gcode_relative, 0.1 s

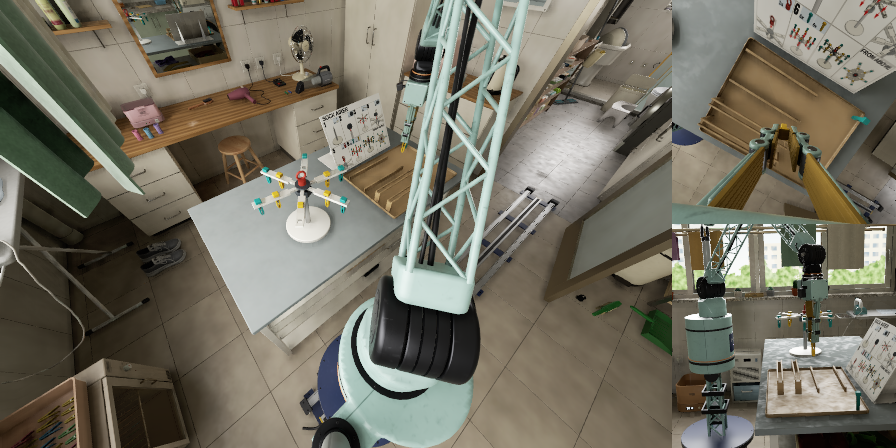R 582 -687 1075, 0 -2 -100, 41 -91 2, 19. Base. Camera 39 163 1643, 48 -38 -79, -62 -78 0

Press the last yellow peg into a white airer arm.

G91 G1 X5.6 Y26.9 Z6.9 A-0.1 B-0.1 C-3.4 S0.0
